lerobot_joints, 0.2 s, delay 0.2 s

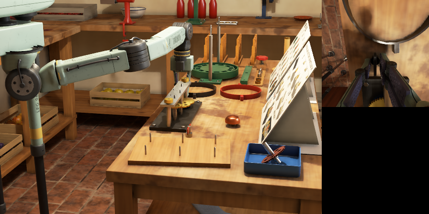R joints -40 100 -91 61 -81 94 -9, 444 613 32, 0 0 -100, 94 34 0, 20. Torso joints 589. Base. Camera 1512 -1152 603, -53 80 -29, 84 55 -1
{"j1.pos": -39.7, "j2.pos": 99.9, "j3.pos": -91.2, "j4.pos": 60.8, "j5.pos": -80.7, "j6.pos": 93.8, "j7.pos": -9.1, "grip.pos": 17, "t1.pos": 588.8, "forward.pos": 0.0, "left.pos": 0.0, "turn_left.pos": 0.0}

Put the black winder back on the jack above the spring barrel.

{"j1.pos": -39.7, "j2.pos": 99.9, "j3.pos": -91.2, "j4.pos": 60.8, "j5.pos": -80.7, "j6.pos": 93.8, "j7.pos": -9.1, "grip.pos": 0, "t1.pos": 588.8, "forward.pos": -0.1, "left.pos": -0.1, "turn_left.pos": 0.0}
